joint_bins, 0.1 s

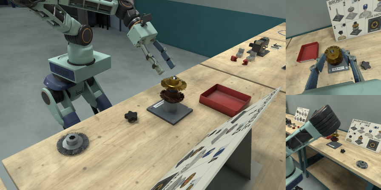R joints 82 55 107 131 -104 57 -102, 563 -57 191, 77 -9 -63, -12 -99 -1, 64. Torso joints 286. Base. Camera 884 -724 497, -45 73 -51, 83 55 6

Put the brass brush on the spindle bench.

128 128 128 130 124 127 130 118 128 128 128 128
